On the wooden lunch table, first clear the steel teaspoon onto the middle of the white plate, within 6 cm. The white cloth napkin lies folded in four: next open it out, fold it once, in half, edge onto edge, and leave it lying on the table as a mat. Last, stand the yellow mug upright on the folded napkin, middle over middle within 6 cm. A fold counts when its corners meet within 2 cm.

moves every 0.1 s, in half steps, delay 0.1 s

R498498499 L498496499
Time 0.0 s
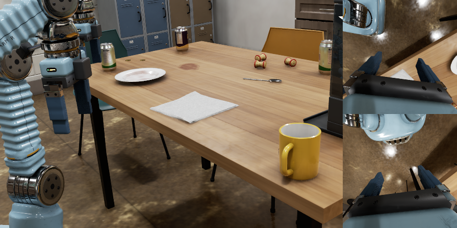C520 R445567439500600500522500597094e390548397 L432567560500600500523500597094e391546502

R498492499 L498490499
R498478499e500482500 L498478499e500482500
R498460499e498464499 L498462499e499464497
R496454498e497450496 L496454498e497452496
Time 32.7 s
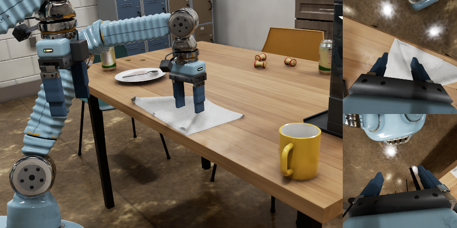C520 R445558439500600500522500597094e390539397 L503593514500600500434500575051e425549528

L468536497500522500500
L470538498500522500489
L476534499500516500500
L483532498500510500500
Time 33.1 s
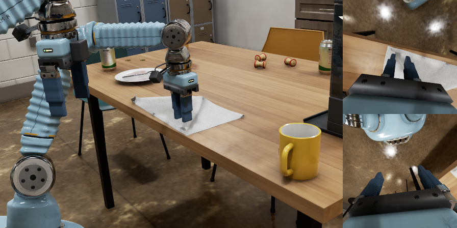C520 R445558439500600500522500597094e390539397 L498600514500600500444500583026e420547528

L490528497
L496526498
L498514499
L498504499
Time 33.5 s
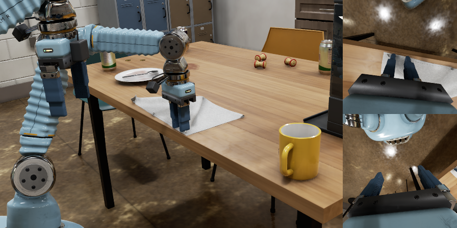C520 R445558439500600500522500597094e390539397 L497606514500600500447500585026e418546528

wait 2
L498502499500500500490
L498502499500500500490
L498502499500500500490
L498502499500500500492
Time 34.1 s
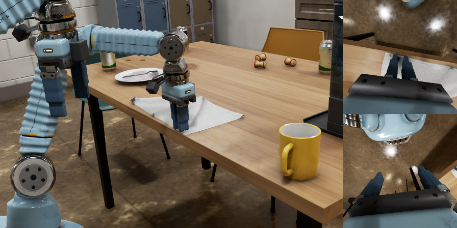C520 R445558439500600500522500597094e390539397 L497606514500600500447500585016e418546528

L498502499500500500495
hold
hold
hold
L504482518
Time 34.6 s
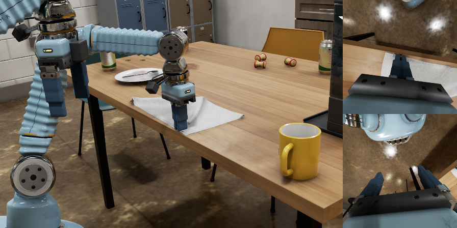C520 R445558439500600500522500597094e390539397 L497606514500600500447500585005e418546528

L510462532500500500490
L515448541
L512446538
L508462527
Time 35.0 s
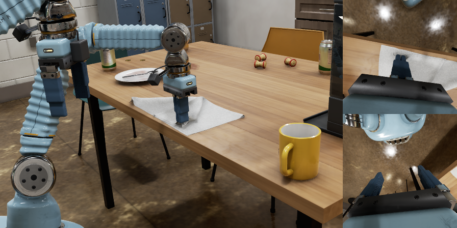C520 R445558439500600500522500597094e390540397 L498601519500600500447500585002e419547528

hold
hold
hold
hold
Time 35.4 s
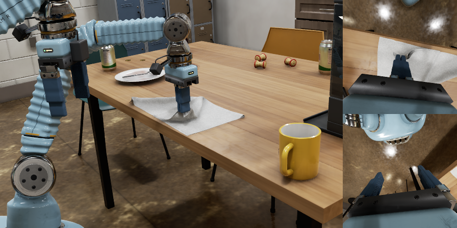C520 R445558439500600500522500597094e390540397 L500596522500600500447500585002e420547529

hold
hold
hold
L499496497
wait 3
L508464531504474493500
L519432564506448488500
